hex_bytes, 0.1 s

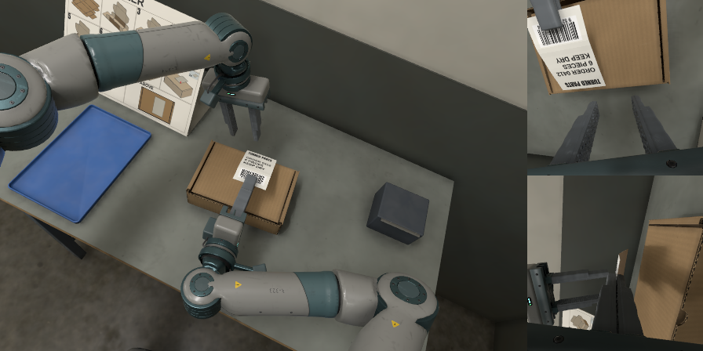R 63 655 356, 31 15 94, -5 99 -14, 0. L 48 658 493, 22 98 -2, -92 21 32, 48. Camera 806, 12 86 49, 99 -14 0

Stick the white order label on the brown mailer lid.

7FF869809800800800FFF8047F28078008008009FA
